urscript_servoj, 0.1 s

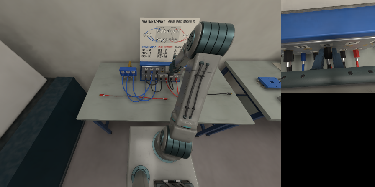R joints 13 31 1 113 77 6 -86, 641 -102 947, 57 -1 -82, -2 -100 0, 19. Torso joints 536. Base. Head 0 55. Camera -3 150 1536, 57 0 -82, 0 -100 0
servoj([0.2244, 0.5387, 0.0110, 1.9777, 1.3431, 0.1087, -1.5035])
rq_move(210)
set_torso([0.536])
set_base([0.000, 0.000, 0.0000])
set_head([-0.0014, 0.9613])

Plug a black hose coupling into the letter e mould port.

servoj([0.2276, 0.5303, 0.0131, 1.9868, 1.3440, 0.1092, -1.5077])
rq_move(255)
set_base([0.000, 0.000, -0.0003])
set_head([-0.0014, 0.9600])
